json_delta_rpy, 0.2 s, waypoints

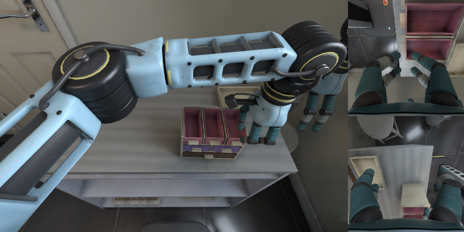R 427 -345 178, 0 0 -100, -100 5 0, 112, tips 19 -71 129, 19 71 129, -19 71 129, -19 -71 129. L 347 -195 169, -1 1 -100, 100 -4 -1, 21, tips 19 18 131, 19 -18 131, -19 -19 131, -19 19 131. Base. Head 0 53. Camera 127 -3 528, 60 0 -80, 0 -100 0

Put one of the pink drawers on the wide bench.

{"right": {"position": {"x": 0.1, "y": 0.0, "z": -0.1}, "thumb": {"thumb_x": 0.0, "thumb_y": -0.4, "thumb_z": -0.2}, "index": {"index_x": 0.0, "index_y": 0.6, "index_z": -0.7}, "middle": {"middle_x": 0.0, "middle_y": 0.1, "middle_z": -0.3}, "ring": {"ring_x": 0.0, "ring_y": 0.1, "ring_z": 0.1}}, "left": {"position": {"x": 0.2, "y": -2.4, "z": -8.7}, "rotation": {"roll": -0.3, "pitch": -0.3, "yaw": 0.0}, "grip": 0.18, "thumb": {"thumb_x": -0.8, "thumb_y": 0.6, "thumb_z": -0.5}, "index": {"index_x": 0.0, "index_y": -0.6, "index_z": 0.1}, "middle": {"middle_x": 0.0, "middle_y": -0.6, "middle_z": 0.1}, "ring": {"ring_x": 0.0, "ring_y": 0.6, "ring_z": 0.2}}, "base": {"forward": -0.1, "left": 0.1, "turn_left": 0.0}}
